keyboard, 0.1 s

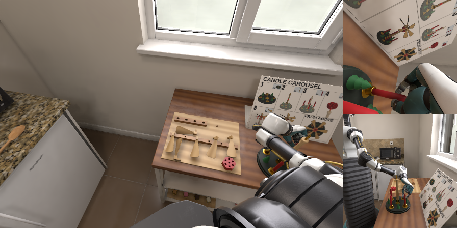R 578 677 399, 52 70 -49, 69 0 73, 3, tips 16 33 124, 16 57 126, 7 44 65, -10 42 58, -21 41 53. Base. Head -28 49. Camera 1560, 0 75 66, 100 0 0

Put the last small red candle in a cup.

> x3
